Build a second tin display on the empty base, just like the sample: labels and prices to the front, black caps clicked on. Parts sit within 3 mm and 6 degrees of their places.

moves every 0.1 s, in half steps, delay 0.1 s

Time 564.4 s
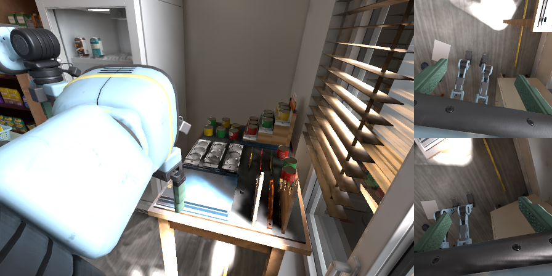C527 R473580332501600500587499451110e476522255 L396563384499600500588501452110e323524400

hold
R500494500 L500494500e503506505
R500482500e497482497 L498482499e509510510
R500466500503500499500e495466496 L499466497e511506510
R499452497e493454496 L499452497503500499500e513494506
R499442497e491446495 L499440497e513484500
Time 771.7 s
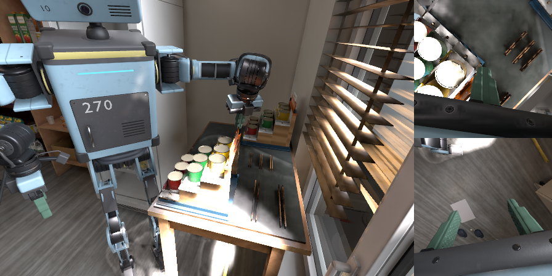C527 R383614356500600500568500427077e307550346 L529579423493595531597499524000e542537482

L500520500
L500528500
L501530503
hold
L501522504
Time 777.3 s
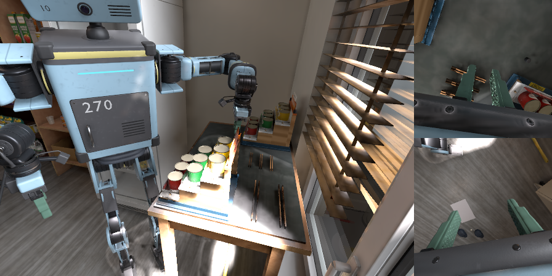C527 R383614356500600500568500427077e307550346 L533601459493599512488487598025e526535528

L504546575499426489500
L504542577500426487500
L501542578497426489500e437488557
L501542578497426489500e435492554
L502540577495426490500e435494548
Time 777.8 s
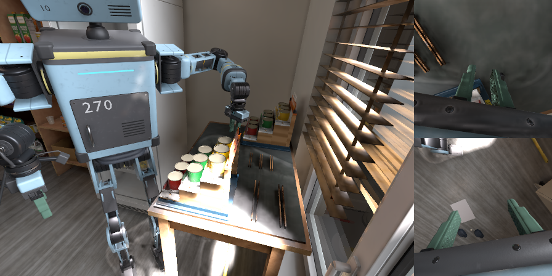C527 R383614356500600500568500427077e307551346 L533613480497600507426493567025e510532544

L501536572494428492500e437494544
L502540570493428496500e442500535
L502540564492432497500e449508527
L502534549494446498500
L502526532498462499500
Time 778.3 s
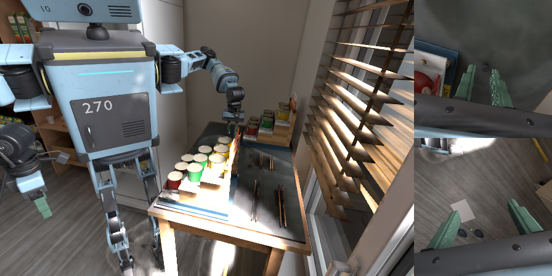C527 R383614356500600500568500427077e307550346 L534623497500600500401500511025e496532553

L501514515500480500500
L501504504
hold
hold
L492518499
L488534498
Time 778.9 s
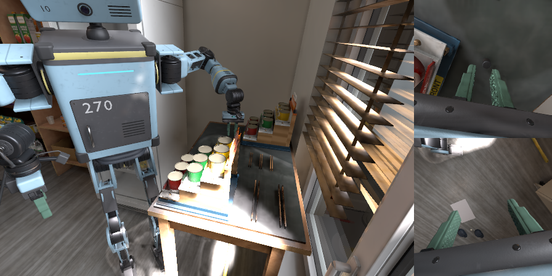C527 R383614356500600500568500427077e307550346 L534625499500600500400500502025e495532553

L492540499e512516496
L498536499e512518496
L500526500
L498516499
L498508499
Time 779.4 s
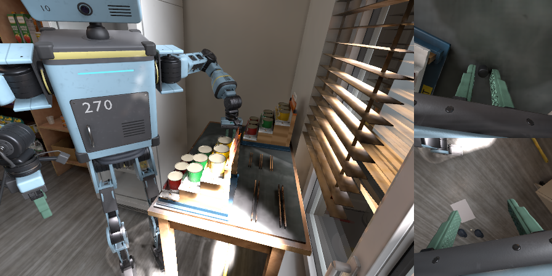C527 R383614356500600500568500427077e307550346 L532634499500600500400500502025e498535552

hold
hold
L502500501500500500475
hold
hold
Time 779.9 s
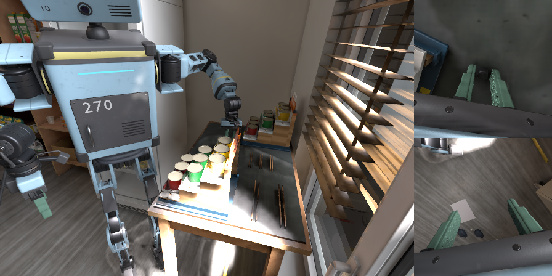C527 R383614356500600500568500427077e307550346 L532635499500600500400500502015e499535552

hold
L500496500
L500486500
L498472499
L498458499e478488509
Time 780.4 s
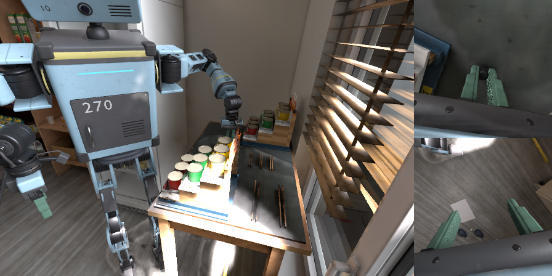C527 R383614356500600500568500427077e307550346 L532632499500600500400500502015e497534552

L500450500e475486511
L500466500
L500488500
hold
hold
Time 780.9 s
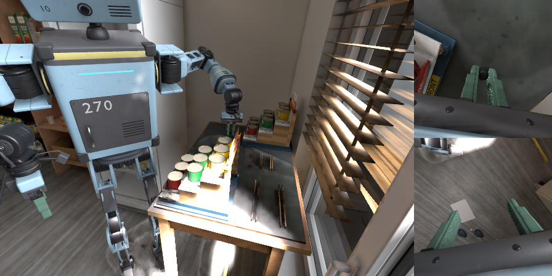C527 R383614356500600500568500427077e307550346 L532625499500600500400500502015e494532554

L506492470501506498500
L511484436503510499500
L515476406502516501500e573518459
L517472387501520503500e583526448
L517468379499524502500
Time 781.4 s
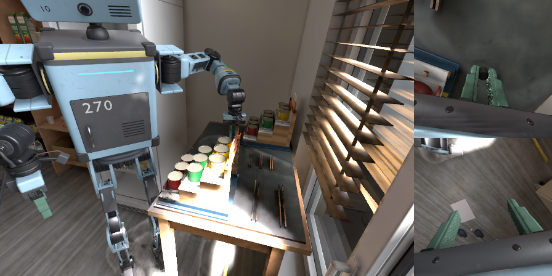C527 R383614356500600500568500427077e307551346 L535620481500600501401500513015e508535545

L520466378500526500500
L524466377498526499500
L526466378498526499500
L525462380498524499500
L523456381498524499500
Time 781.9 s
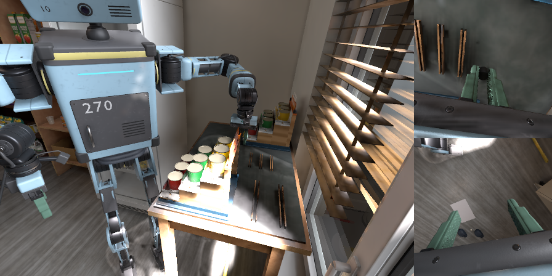C527 R383614356500600500568500427077e307551346 L541611448500600501407500537015e530538521

L515446385498522499500
L503436389499520502500
L491430394499518502500e533486401
L483424399499518502500
L475420405500516500500
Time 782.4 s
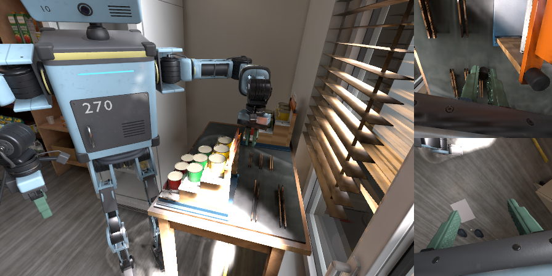C527 R383614356500600500568500427077e307550346 L542593418499600500416499553015e541535495

L467422409502516501500
L461420409502514501500
L455424409502514501500e498464400
L445436406500514500500e490462398
L439450404499514497500
